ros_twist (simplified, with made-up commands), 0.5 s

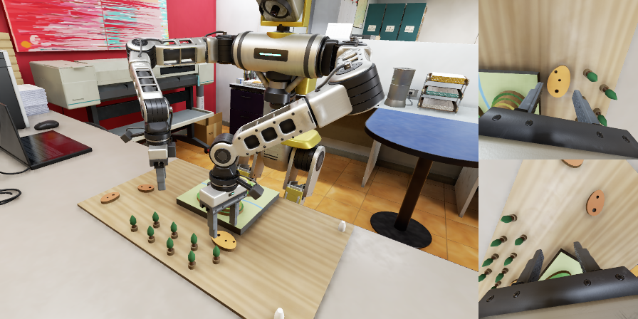R 454 -140 99, 0 0 -100, -68 -74 0, 59. L 469 100 59, 0 0 -100, 98 -18 0, 57. Base. Camera 895 417 496, -76 -50 -43, -56 82 4

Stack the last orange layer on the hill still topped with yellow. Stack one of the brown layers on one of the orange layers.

right_twist: {linear: {x: 0.113, y: -0.227, z: -0.054}, angular: {x: 0.00, y: 0.01, z: 1.08}}
right_gripper: {position: 0.056}
left_twist: {linear: {x: 0.000, y: 0.000, z: 0.000}, angular: {x: 0.00, y: 0.00, z: 0.00}}
left_gripper: {position: 0.057}
cmd_vel: {linear: {x: 0.000, y: 0.000}, angular: {z: 0.000}}
